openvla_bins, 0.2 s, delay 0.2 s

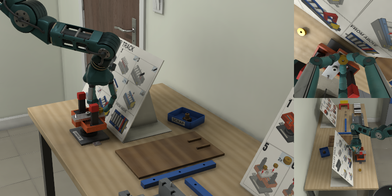R -160 33 1358, -1 93 38, 56 32 -77, 21, tips 0 -19 153, 17 10 153, -17 10 152. Base. Camera 646, 1 -92 -38

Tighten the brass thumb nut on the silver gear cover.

128 129 128 128 134 131 6 128 128 128 128 128 128 127 128 129 128 128 128
